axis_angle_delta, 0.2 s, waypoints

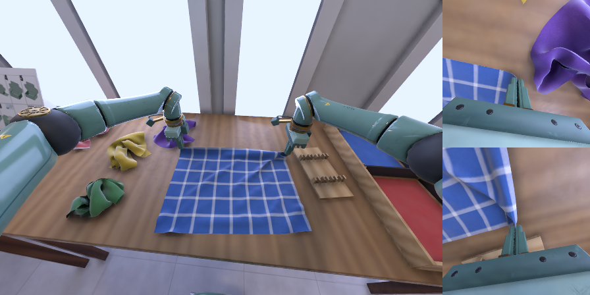R 641 -233 43, 1 0 -100, 100 0 1, 2. L 634 219 44, 0 0 -100, 100 1 0, 2. Base. Head 5 45. Camera 191 7 494, 70 6 -71, 9 -100 0

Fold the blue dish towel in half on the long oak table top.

right position: -0.6 0.2 1.4; rotation: -0.19 0.98 -0.06 0.3; gripper: 0.0
left position: -0.8 -0.1 1.4; rotation: -0.16 0.98 -0.13 0.3; gripper: 0.0
base: 0.0 0.0 0.0
head: 0.1 0.1
